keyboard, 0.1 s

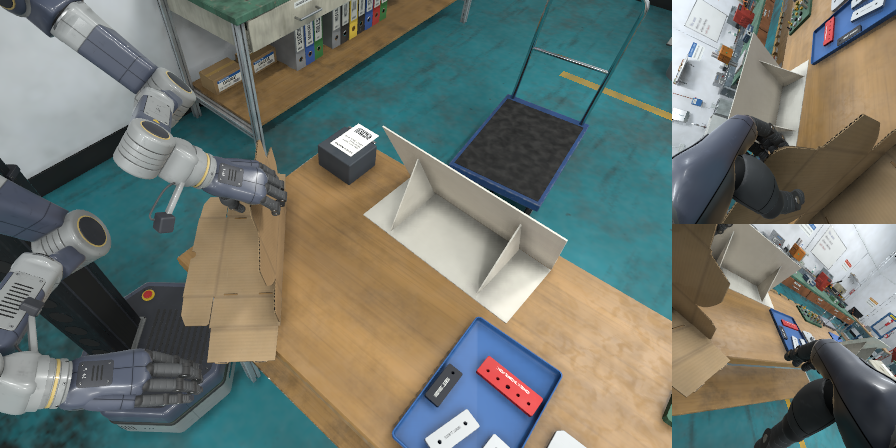R -270 664 210, 25 97 6, 94 -26 22, 96, tips 15 -12 123, 22 106 124, 4 107 125, -13 107 122, -28 104 102. L -149 617 519, 9 94 34, -99 7 8, 50, tips 15 -14 125, 21 -79 126, 4 -80 125, -13 -80 122, -28 -82 109. Base. Camera 1708, 0 79 61, 100 0 0

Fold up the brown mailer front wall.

L> d1 r18 s7 z7 thumb 0 2 0 index 0 -2 0 middle 0 -2 0 ring 0 -2 0 little 0 -2 0
